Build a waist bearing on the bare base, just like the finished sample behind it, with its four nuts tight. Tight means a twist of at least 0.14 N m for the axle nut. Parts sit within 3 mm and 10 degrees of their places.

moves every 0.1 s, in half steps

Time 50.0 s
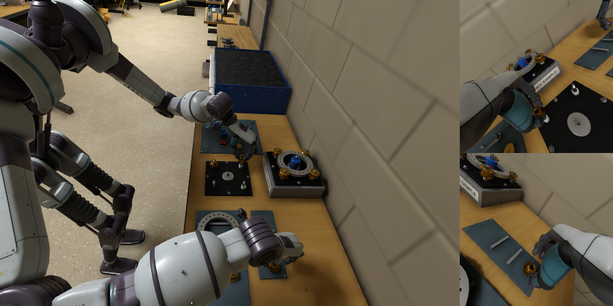C542 R553679326498600500595502531047t521525654i534591655m509591654e424629277 L531672437502600500401502516016t522463653i534427654m508425654e432662519

R500532500 L500518500
R500522502 L500518500
R500514502 L500518500
R500508500 L500516500
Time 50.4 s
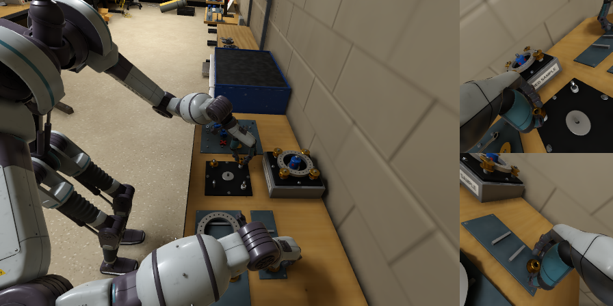C542 R553684326498600500595502531047t521525654i534591655m509591654e424631278 L531676437502600500401502515016t522463653i534427654m508425654e430663520

L500518500
L500520500
L500516500
L500510500
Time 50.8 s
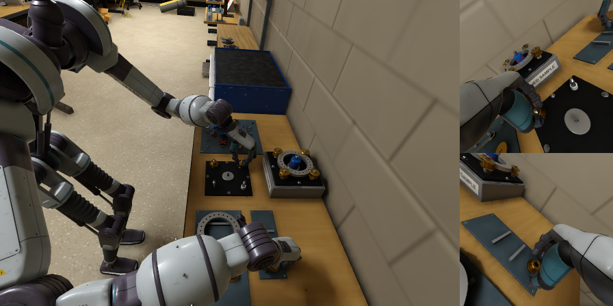C542 R553685326498600500595502531047t521525654i534591655m509591654e424631278 L531679437502600500401502515016t522463653i534427654m508425654e429664519

hold
hold
hold
Rt500504500i500497500m500496500 Lt500494499i499503499m500503499
Rt500506500i500495500m500495500 Lt500501500i500501500m500501500
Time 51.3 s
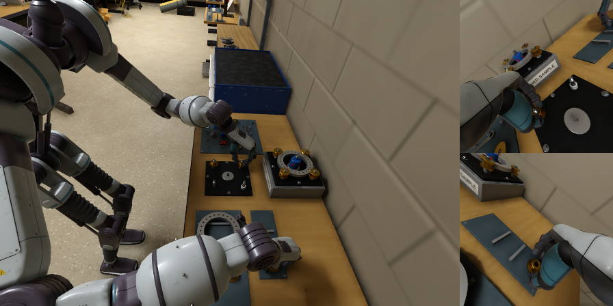C542 R553685326498600500595502531046t521525654i534591655m509591654e424631278 L531680437502600500401502515016t522463653i534427654m508425654e429664519

Rm500495500 Li500499500m500499500
Rt500505500i500495500m500495500
Rt500505500i500495500m500495500 Lt500500499i500499500m500499500
Rt500505500i500495500m500495500 Lt500501500i500498500m500498500
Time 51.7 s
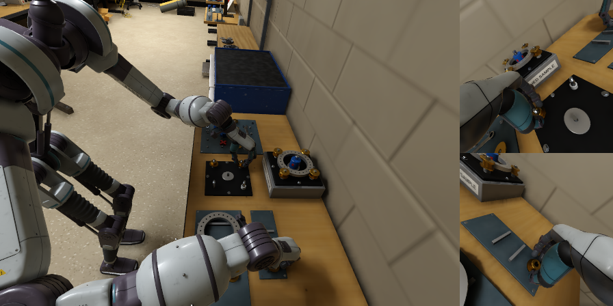C542 R553685326498600500595502531032t521532654i534585655m509584654e424631278 L531680437502600500401502515020t522465653i534425655m508424655e429664519

Rt500505500i500495500m500495500 Lt500505500i500494500m500494500
Rt500505500i500495500m500495500 Lt500509500i500488499m500489499
Rt500505500i500495500m499500500 Li499489500m500490500
Rt500500499i500495500 Lt500504500
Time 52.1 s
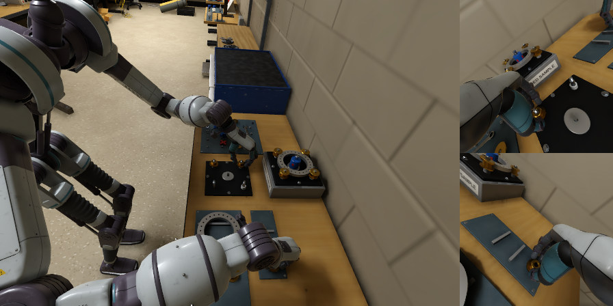C542 R553685326498600500595502531023t522536654i534578655m509581655e424631278 L531680437502600500401502515037t522472653i534415654m509414654e429664519

Ri500495500m500501499 Lt500499500
Rt500502499i500499500m500499500
Rt500507499i499499499m500497499
Rt500508499
